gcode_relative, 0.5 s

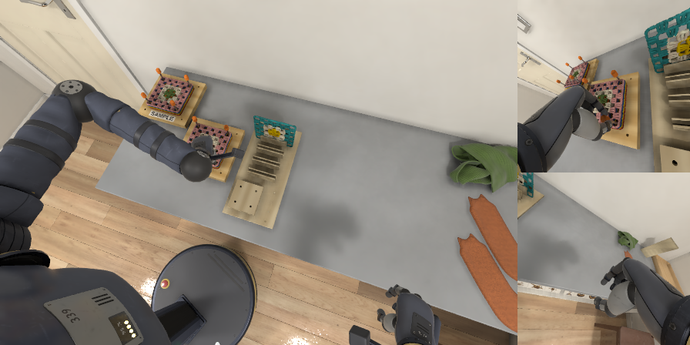R 470 -386 197, 0 0 -100, 99 12 0, 15, tips 15 26 124, 15 68 126, 6 43 74, -10 40 66, -22 39 59. L 482 210 102, 2 3 -100, -55 -83 -3, 3, tips 15 -34 124, 16 -59 125, 7 -45 63, -10 -43 56, -22 -42 51. Base. Camera 368 -139 794, 23 27 -93, 67 -74 -5

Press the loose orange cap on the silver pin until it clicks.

T1 G91 G1 X0.0 Y0.0 Z0.0 A0.0 B0.0 C0.0 S15.4
T2 G91 G1 X0.1 Y-0.2 Z0.9 A0.0 B0.0 C0.0 S16.2
T2 M100 (thumb) 0.1 10.0 0.3
T2 M100 (index) -1.1 -11.3 0.3
T2 M100 (middle) 0.1 0.8 4.0
T2 M100 (ring) 0.1 2.8 5.0
T2 M100 (little) -0.2 1.4 3.3
